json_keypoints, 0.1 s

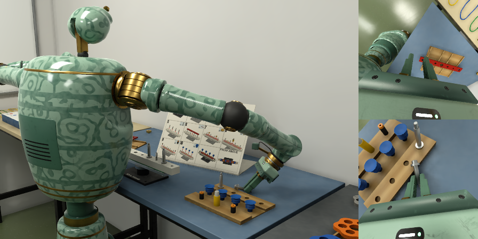R 328 -513 17, -36 56 -75, 84 55 0, 11. L 289 342 228, -1 0 -100, 99 17 -1, 26. Base. Camera -916 -1044 586, 81 54 -23, 55 -84 -1
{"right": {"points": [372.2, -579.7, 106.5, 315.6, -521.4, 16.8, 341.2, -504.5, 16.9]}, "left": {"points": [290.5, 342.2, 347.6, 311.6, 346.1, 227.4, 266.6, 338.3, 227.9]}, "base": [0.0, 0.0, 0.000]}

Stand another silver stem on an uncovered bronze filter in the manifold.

{"right": {"points": [372.2, -579.7, 110.3, 320.2, -518.5, 20.6, 336.9, -507.5, 20.6]}, "base": [0.2, 0.1, 0.000]}
